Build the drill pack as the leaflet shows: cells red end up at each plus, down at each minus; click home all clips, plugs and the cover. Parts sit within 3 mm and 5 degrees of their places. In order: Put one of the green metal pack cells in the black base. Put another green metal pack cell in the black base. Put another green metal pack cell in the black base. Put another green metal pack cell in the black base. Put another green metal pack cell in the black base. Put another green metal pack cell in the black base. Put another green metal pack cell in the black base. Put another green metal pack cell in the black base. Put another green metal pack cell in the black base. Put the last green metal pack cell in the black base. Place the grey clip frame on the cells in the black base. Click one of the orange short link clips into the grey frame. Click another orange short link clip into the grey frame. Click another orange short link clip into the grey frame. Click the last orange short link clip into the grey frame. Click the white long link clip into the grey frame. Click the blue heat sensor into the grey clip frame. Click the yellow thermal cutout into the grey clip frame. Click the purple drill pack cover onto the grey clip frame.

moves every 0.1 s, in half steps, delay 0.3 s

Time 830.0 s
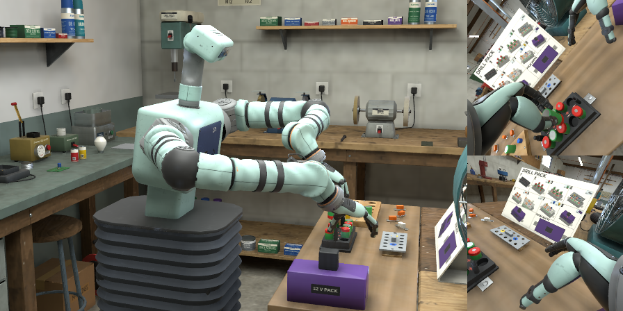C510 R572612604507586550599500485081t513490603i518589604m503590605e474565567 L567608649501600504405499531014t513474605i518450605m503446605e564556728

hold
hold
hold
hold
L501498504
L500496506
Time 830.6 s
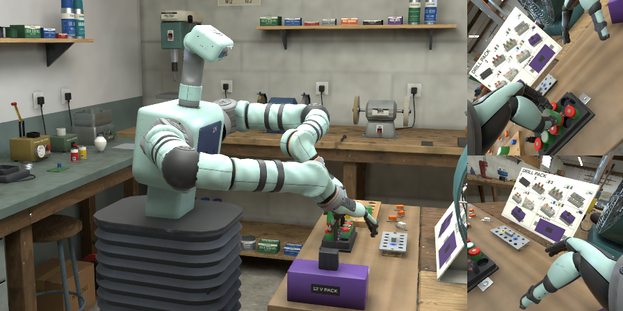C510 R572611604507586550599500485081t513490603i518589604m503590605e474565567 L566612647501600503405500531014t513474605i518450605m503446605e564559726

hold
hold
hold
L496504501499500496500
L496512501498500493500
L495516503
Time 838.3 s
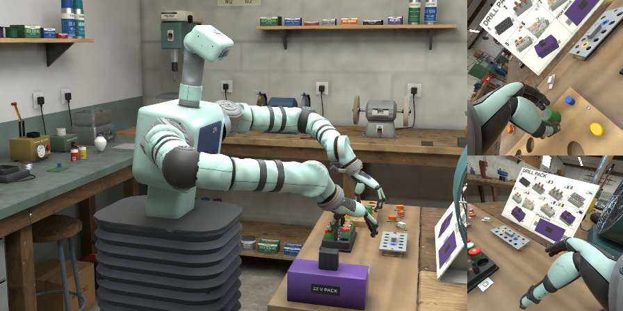C510 R572611604507586550599500485081t513490603i518589604m503590605e474565567 L603625701500600500405500532035t512485604i518437605m503437605e563567781

Lt500494499i500505499m500503500
Lt500499500i500501500m501500500
Lt500496499i500503499m500502499
Lt500500501i500501500m500502500
Lt500497500i500504500m500504500
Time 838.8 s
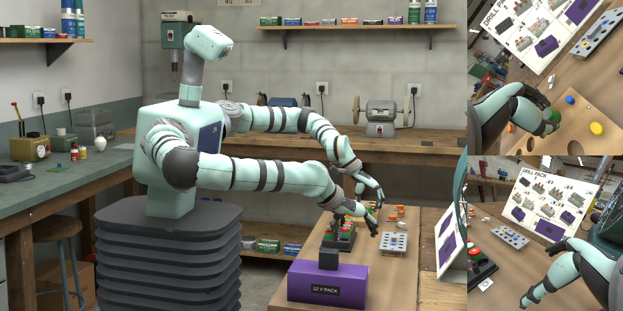C510 R572611604507586550599500485081t513490603i518589604m503590605e474565567 L603625701500600500405500532028t513480604i518441605m503439605e563567781

Lm500504501
Lt500496500i500504500m500504500
Lt500496500i500504500m500505500
Lt500501500i500500501m500505500
L499498504t500499500m500501500
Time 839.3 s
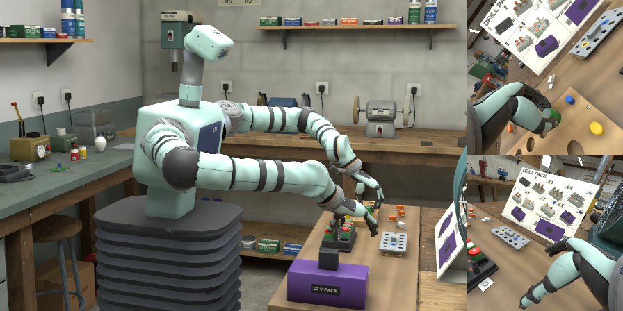C510 R572611604507586550599500485081t513490603i518589604m503590605e474565567 L603625701500600500405500532020t513476604i518445605m503443605e563567781

Lt500494498i500503499
Lt501489497i500506498m500501499
Lt500492498i500504498
Lt500493498i500504498
Lt500492498i500505498m500503498
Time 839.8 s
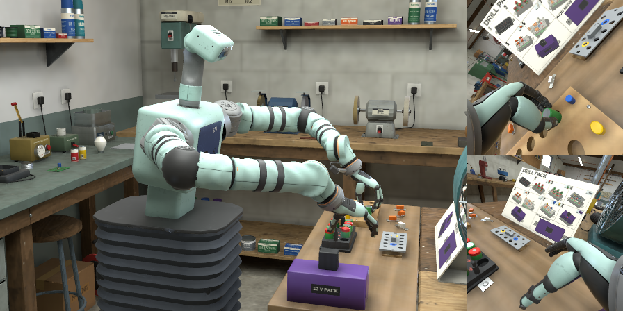C510 R572611604507586550599500485081t513490603i518589604m503590605e474565567 L603625701500600500405500532017t513475604i518447606m503445606e563567781

hold
Lt501492498
L497490501i499505499
L497482501t501491498m501504499
L497476501
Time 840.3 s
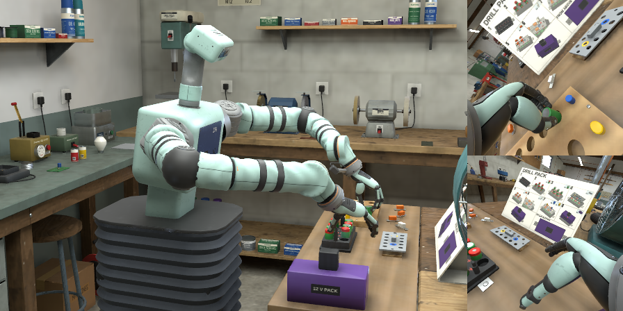C510 R572611604507586550599500485081t513490603i518589604m503590605e474565567 L603625701500600500405500532016t513474604i518447605m503445605e563567781

L497474501
L496462499i500506498
L497442497t501490497
L492436485
L482446465e511470468
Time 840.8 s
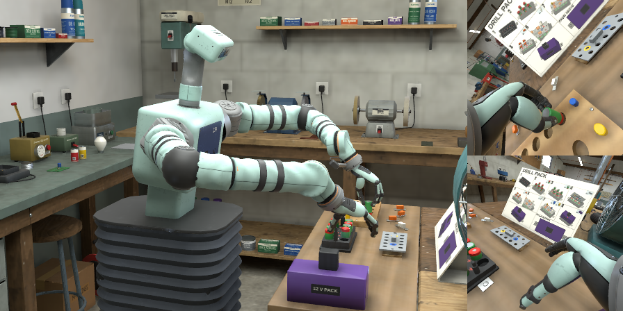C510 R572611604507586550599500485081t513490603i518589604m503590605e474565567 L603620701500600500405500532016t513474604i518447605m504445605e563565781

L473466447e516480452
L465484434500504500500e517494442
L461494426500508500500t501489496i499506498m500505498
L462494424500510500500
L462496424500510500500
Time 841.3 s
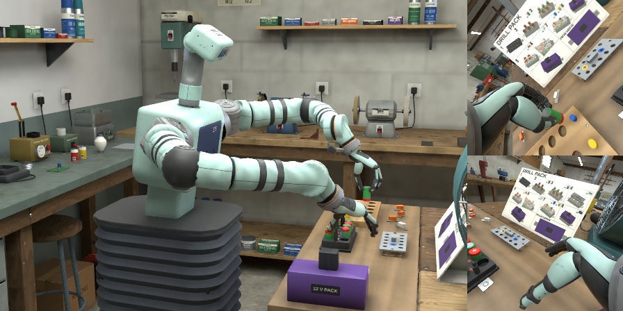C510 R572612604507586550599500485081t513490603i518589604m503590605e474565567 L599607692500600500405500532015t513474604i518447605m504445605e565557775

L460494424501510498500
L459494426501510498500
L461496426500508500500
L461496426500508500500
L461496426500510500500
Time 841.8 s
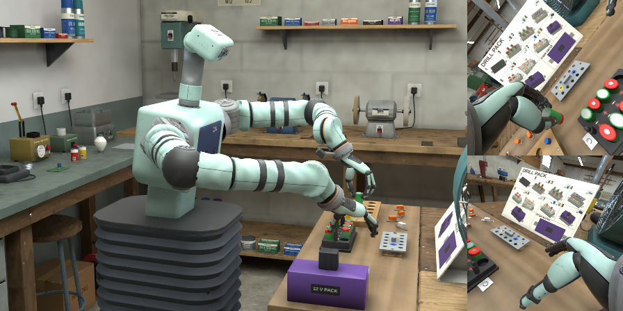C510 R572611604507586550599500485081t513490603i518589604m503590605e474565567 L589607670501600501409500541015t513474604i518447605m503445605e569558756

L461494426501510498500
L461494426501510498500
L466498436498508499500
L475508454
L485516474
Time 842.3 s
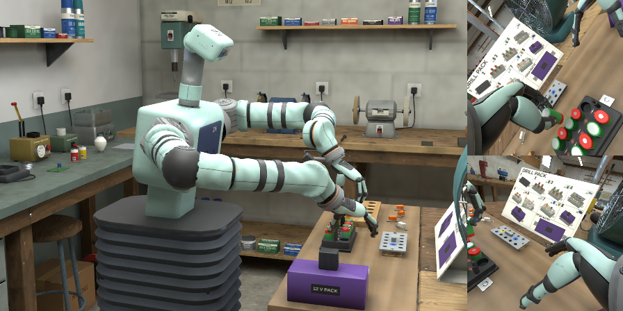C510 R572612604507586550599500485081t513490603i518589604m503590605e474565567 L578607648501600503412499548015t513474604i518447605m503445605e567558736

L492524491
L496520499
L497508501
hold
hold
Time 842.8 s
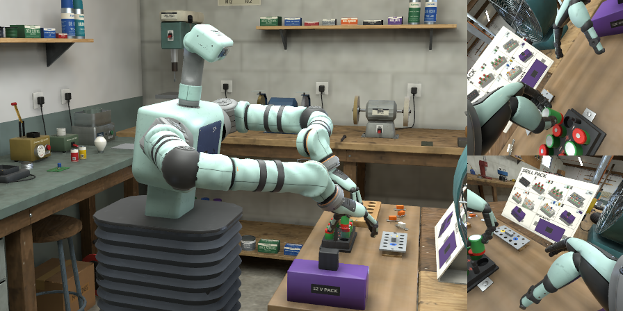C510 R572612604507586550599500485081t513490603i518589604m503590605e474565568 L574611639501600503414499551015t513474604i518447605m503445605e563561724

hold
hold
hold
L501496504
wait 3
L498506506499500496500
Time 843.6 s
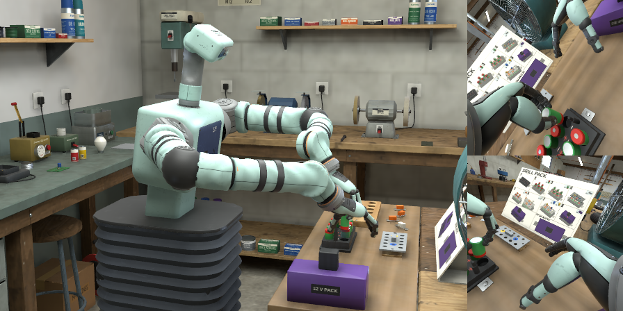C510 R572612604507586550599500485081t513490603i518589604m503590605e474565568 L574612639501600502414500551015t513474604i518447605m503445605e563562724

L496514505498500493500
L496518505
L499520504
L499520502
L497516501
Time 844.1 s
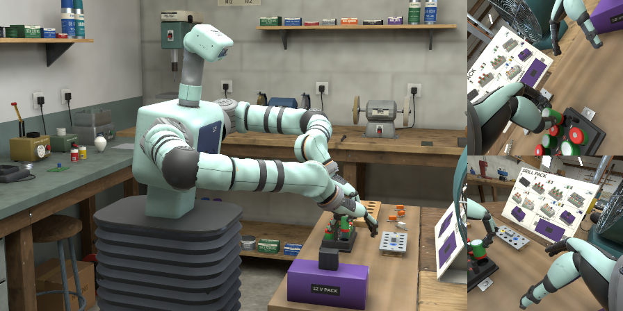C510 R572611604507586550599500485081t513490603i518589604m503590605e474565568 L574615639504600502414503551015t513474604i518447605m503445605e563563725

L497508503
hold
hold
L499498504
L499500504
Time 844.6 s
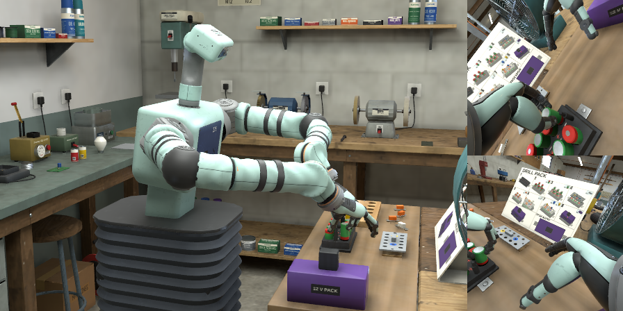C510 R572611604507586550599500485081t513490603i518589604m503590605e474565568 L574619639504600502414503551015t513474604i518447605m503445605e563566725

L497502501
L497506501
L499508504
L499506504
L499504502
L499504502
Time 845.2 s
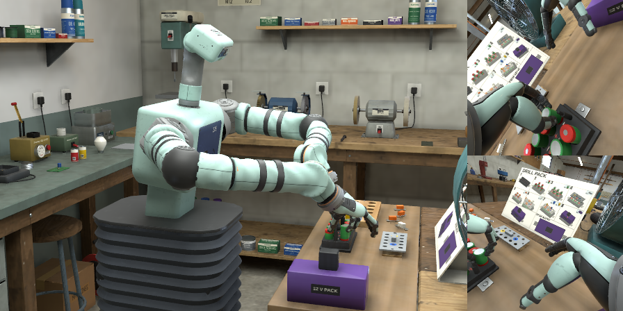C510 R572612604507586550599500485081t513490603i518589604m503590605e474565568 L574621639504600502414502551015t513474604i518447605m503445605e563567724

L497502503
hold
hold
hold
L499498502t500495499i500503500m500503499
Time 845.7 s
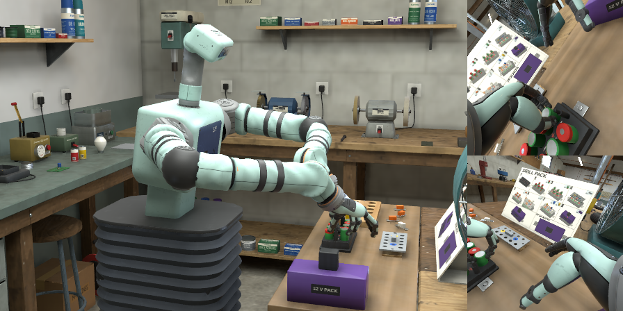C510 R572612604507586550599500485081t513490603i518589604m503590605e474565568 L574623639504600502414503551015t513474604i518447605m503445605e563568724

Lt499500500i500501500m500501500
L499492504t500501500i500499500m500499500
L499484504t500501500m500498500
L499472504i500499500
L497458503
L497460503t500501500i500499500m500501500
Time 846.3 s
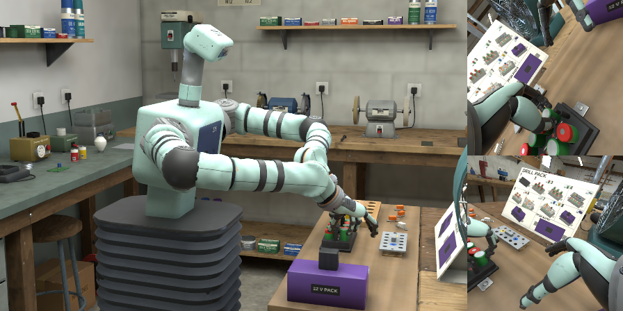C510 R572612604507586550599500485081t513490603i518589604m503590605e474565568 L574623639504600502414502551018t513476604i518446605m503444605e563568725

Li500498500m500501500
L499492502t500502500
L499496502
Li500499500m500499500
L511492504
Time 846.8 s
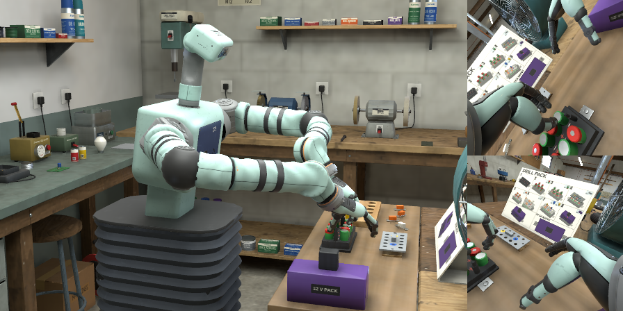C510 R572611604507586550599500485081t513490603i518589604m503590605e474565568 L574616639504600502414503551019t513476604i518445605m503444605e563564725

L532480504
L553480507500494500500t500501500i500499500
L564494510499488502500e500498500
L568504512497482503500t500502500i500499500m500499500e499504497
L568508512497480503500i500499500e498510493
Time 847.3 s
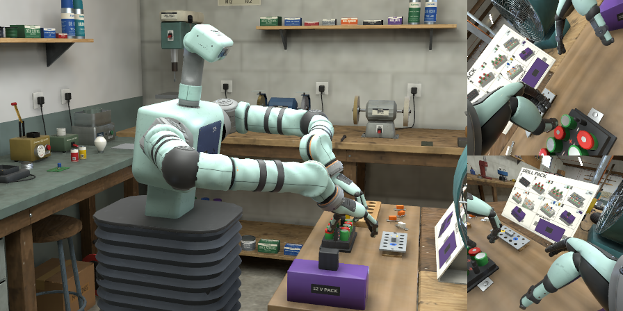C510 R572611604507586550599500485081t513490603i518589604m503590605e474565568 L579613640504600502413502550022t513477604i518444605m503443605e564564726

L567508514497480501500i500499500m500498500e495512490
L569506514497480501500i500499500m500499500e492510485
L561512512497486501500
L547528509
L533536509
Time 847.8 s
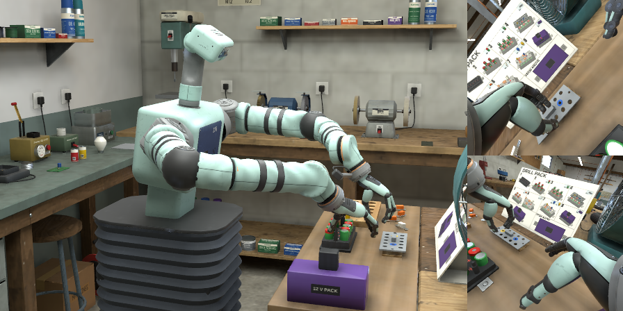C510 R572611604507586550599500485081t513490603i518589604m503590605e474565567 L598615642500600501406500534025t512479604i518442605m503442605e563565725

L515536505
L504528501
L499516502
L497510503
L497508503
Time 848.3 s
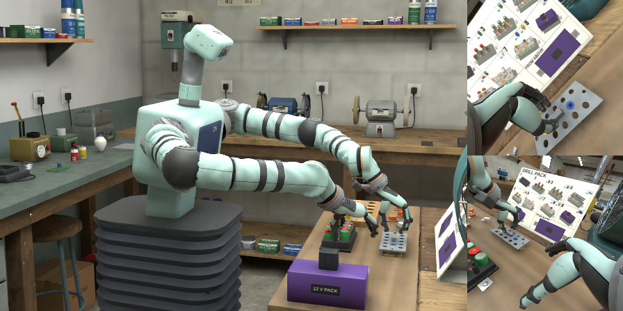C510 R572612604507586550599500485081t513490603i518589604m503590605e474565568 L608624644499600500405499530025t512479604i518442605m503441605e562570722

L497506503
L497502503500498500500
hold
hold
hold
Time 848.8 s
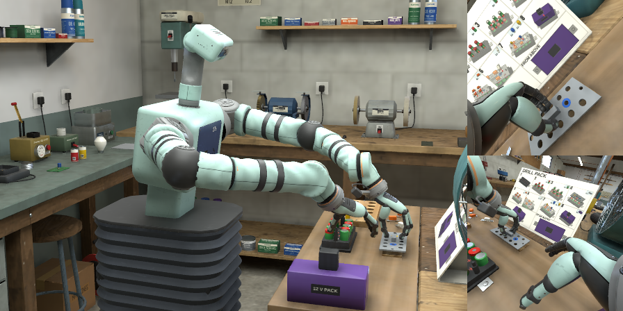C510 R572611604507586550599500485081t513490603i518589604m503590605e474565568 L608627644500600500405500530025t512479604i518442605m503441605e561572721

L499498504
L501502503t501495500i500503500m500502500
Lt500499500i500502500
Lt500496500i500504500m500505500
L497496503t500497500i500505500m500505500
Lm500505500
Lt500497500i500505500m500505500
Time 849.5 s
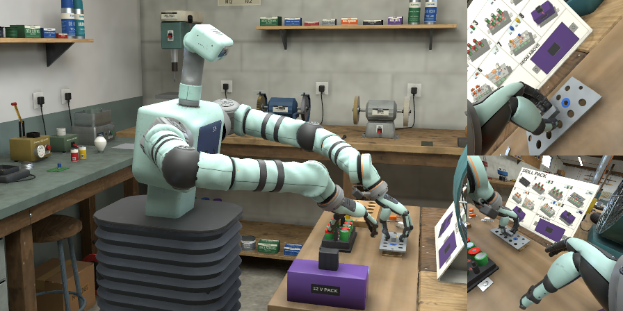C510 R572612604507586550599500485081t513490603i518589604m503590605e474565568 L609628643500600500404500529021t513477604i518443605m503443605e561572721

Lt500497500i500505500m500505500
Li500505500m500505500
Lt500497500i500505500m500505500
Li500502499m500501499
Lt501489496i499506497m500502498
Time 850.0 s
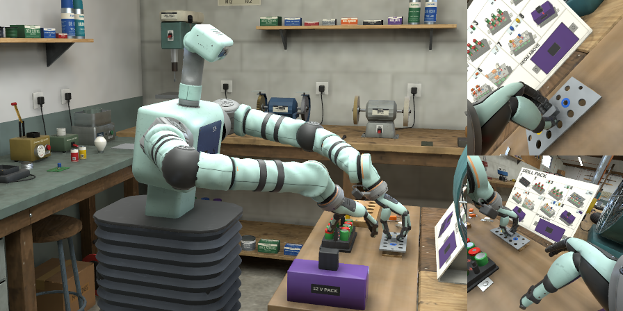C510 R572611604507586550599500485081t513490603i518589604m503590605e474565568 L609628643500600500404500529011t513473604i518450605m503450605e561572721

Lt502481493i499510495m500504497
Lt502480492i499512495m501506497
Lt502482493i499513495m501507497
hold
hold
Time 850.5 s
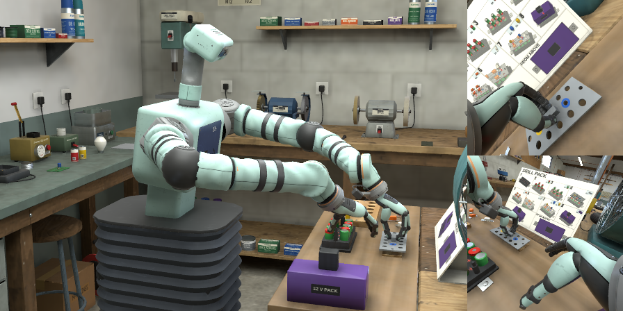C510 R572612604507586550599500485081t513490603i518589604m503590605e474565568 L609628643500600500404500529008t513472604i518452605m503451605e561572721

hold
L497488503
L499480504
L499478504
L497474503
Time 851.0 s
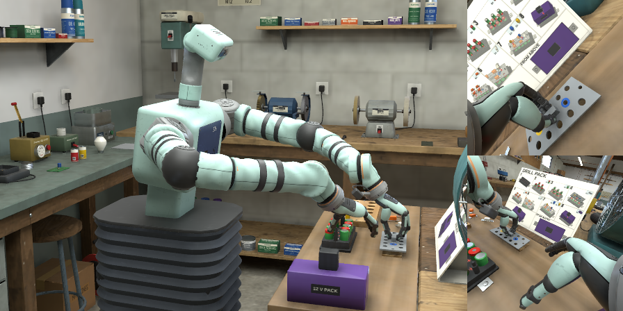C510 R572612604507586550599500485081t513490603i518589604m503590605e474565568 L609628643500600500404500529007t513471604i517452605m504452605e561572721

L488456504
L477440507
L461442515
L449454519e514468528
L441470521
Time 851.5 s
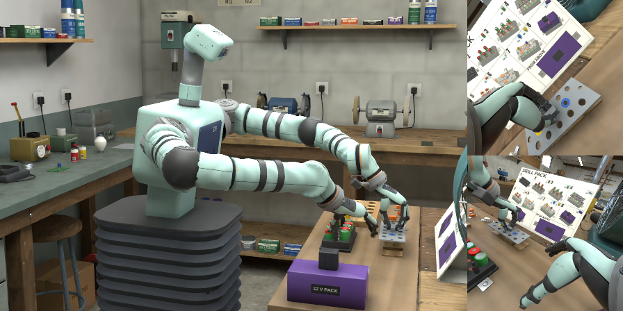C510 R572612604507586550599500485081t513490603i518589604m503590605e474565568 L608621644500600500404500529007t513471604i517452605m504452605e562569722

L436486521
L436492521501502503500
L436494523
L436494523
L438496524500502500500
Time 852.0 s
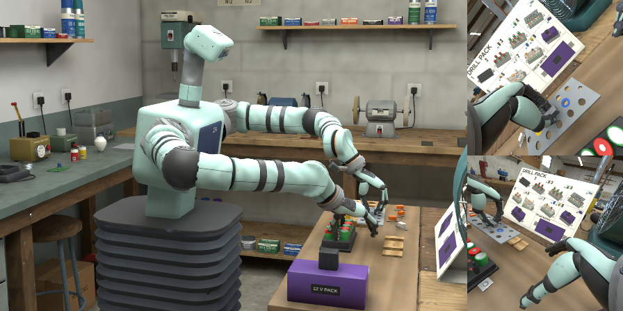C510 R572611604507586550599500485081t513490603i518589604m503590605e474565567 L594612648500600499404501529007t513471604i517452605m504452605e565562730

L445500520
L456506517
L473512512
L487514506
L494508504
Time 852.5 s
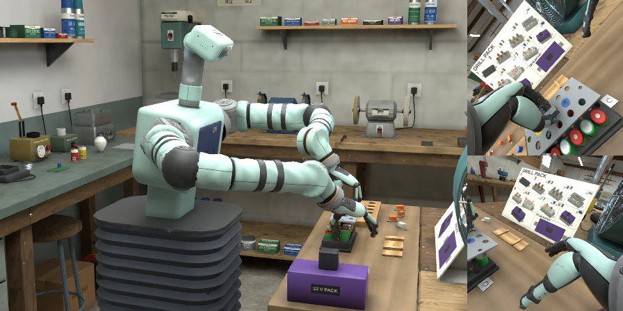C510 R572611604507586550599500485081t513490603i518589604m503590605e474565567 L577612653501600499405501531007t513471604i517452605m504452605e567559735

L497502503
L497498503
hold
hold
hold
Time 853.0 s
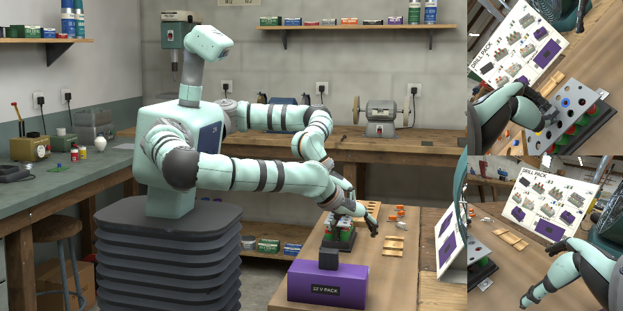C510 R572612604507586550599500485081t513490603i518589604m503590605e474565567 L574615654500600500405500531007t513471604i517452605m504452605e567560735

L499500502498500499500
L499502502496500499500
L499502504497502497500
L497502503497502497500
hold
L499498502498500499500
hold
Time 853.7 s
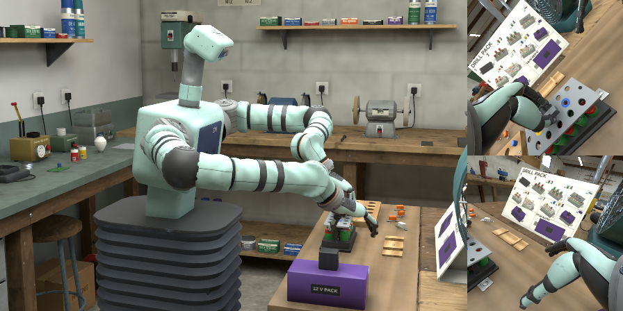C510 R572612604507586550599500485081t513490603i518589604m503590605e474565567 L574615654501600498405502532007t513471604i517452605m504452605e567561736

hold
L499500504
L499502504t501482493m500506498
L497504503
L497504503
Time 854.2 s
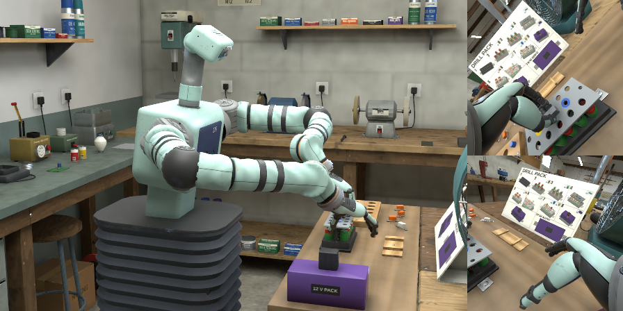C510 R572611604507586550599500485081t513490603i518589604m503590605e474565567 L574616654502600497405503532007t513471604i517452605m504452605e567562736

L499504502
L499504502
L497504503
L497504503
hold
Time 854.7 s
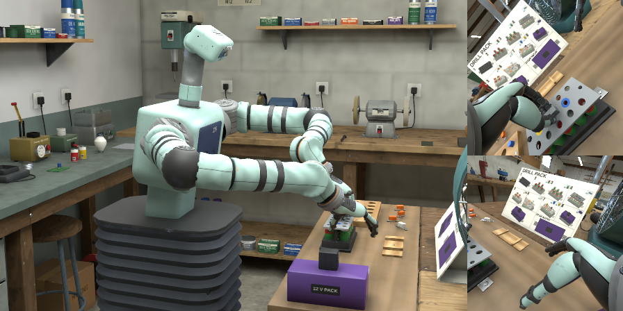C510 R572611604507586550599500485081t513490603i518589604m503590605e474565567 L574618654502600497405503532007t513471604i517452605m504452605e567563736

L499498502
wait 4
Lt500491497i500506498m500503499
Lt500501500i500501500m500501500
Li500499500m500499500
Lt500501500i500498500m500498500
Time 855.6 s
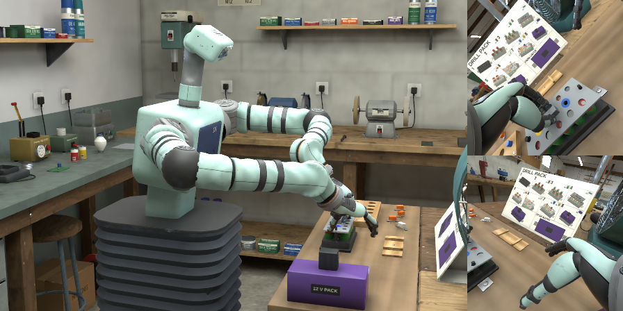C510 R572611604507586550599500485081t513490603i518589604m503590605e474565567 L574619654502600497405503532007t513471604i517452605m504452605e567564736

Lt500501500i500498500m500497500
Lt500502500i500497500m500497500
Lt500506500i500494500m500493500
Lt500505500
Lt500503500m500496500
Li501498500
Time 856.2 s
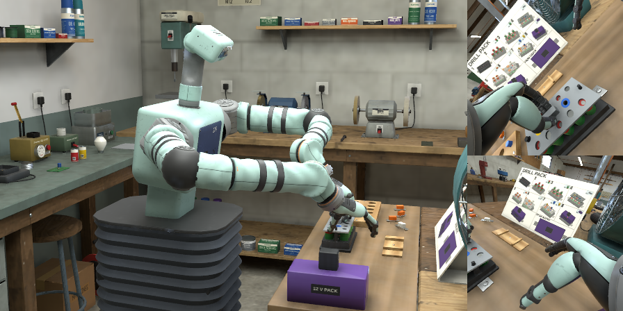C510 R572611604507586550599500485081t513490603i518589604m503590605e474565567 L574619654502600497405503532013t512475604i517449605m504448605e567564736

L499492504
L499486504
L499474504
L499460504
L497464503
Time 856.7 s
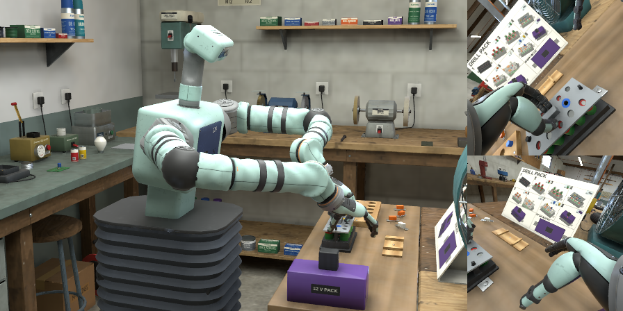C510 R572611604507586550599500485081t513490603i518589604m503590605e474565567 L574618654502600497405503532022t512479604i518444605m504444605e567564736

L497480501
hold
hold
hold
hold
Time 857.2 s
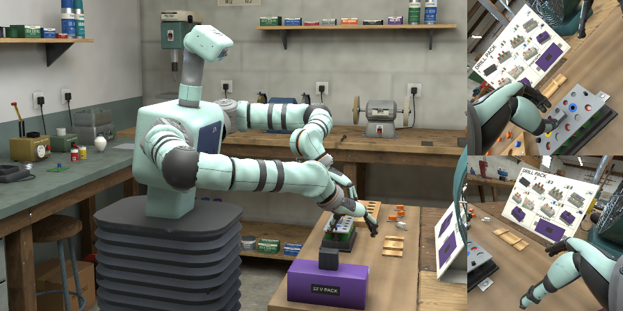C510 R572612604507586550599500485081t513490603i518589604m503590605e474565567 L574612654502600497405503532022t512479604i518444605m504444605e567559737

L511490516
L529484533500502500500i500499500m500499500
L546492551500510500500
L559502565500520500500
L565508572502526501500
L565510572502526501500
L565508570500524500500
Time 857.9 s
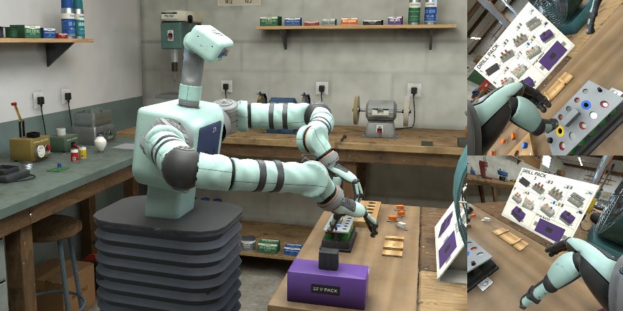C510 R572611604507586550599500485081t513490603i518589604m503590605e474565567 L580611660502600497406503535023t512479604i518443605m504443605e568560745

L564506569501526498500t500501501i500499500m500499500
L564508569503526499500
L565508570502526501500t500501500e488502551
L565508570502526501500e486500542
L565508570500524500500i500499500
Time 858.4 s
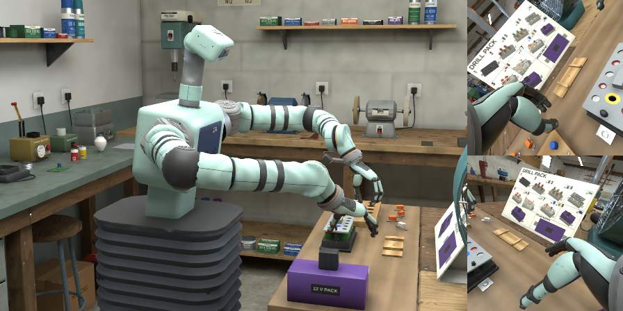C510 R572611604507586550599500485081t513490603i518589604m503590605e474565567 L598613680501600498418502557024t512479604i518443605m504442606e567564768

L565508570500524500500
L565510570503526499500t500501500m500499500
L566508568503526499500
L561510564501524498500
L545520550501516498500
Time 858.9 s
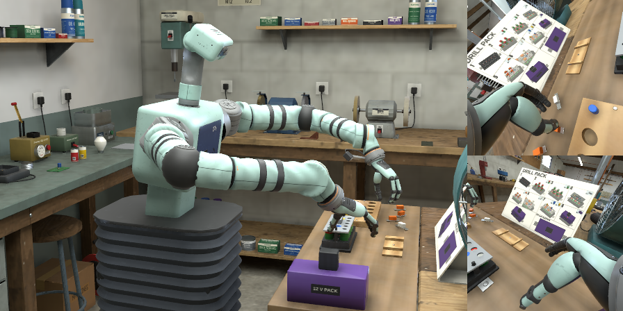C510 R572611604507586550599500485081t513490603i518589604m503590605e474565568 L617617699499600499434501575026t512480604i518441605m504442606e563566780

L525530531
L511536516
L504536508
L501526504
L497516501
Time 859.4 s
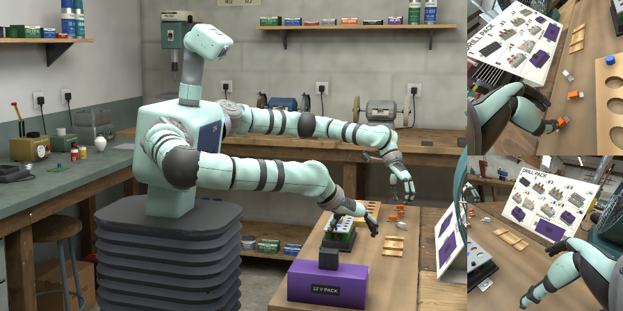C510 R572611604507586550599500485081t513490603i518589604m503590605e474565568 L631622714499600499448500585027t512480604i518441605m504441606e563572779

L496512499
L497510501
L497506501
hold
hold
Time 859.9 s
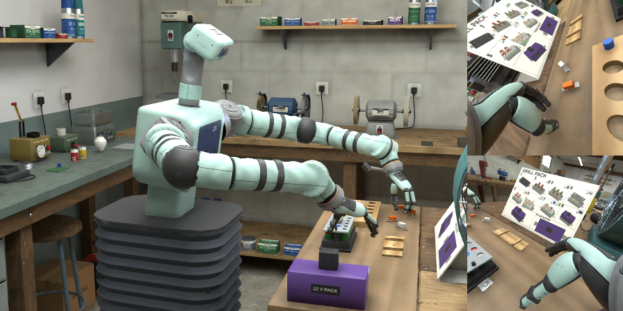C510 R572611604507586550599500485081t513490603i518589604m503590605e474565568 L632630714500600500448500585027t512480604i518441605m504441606e563576778

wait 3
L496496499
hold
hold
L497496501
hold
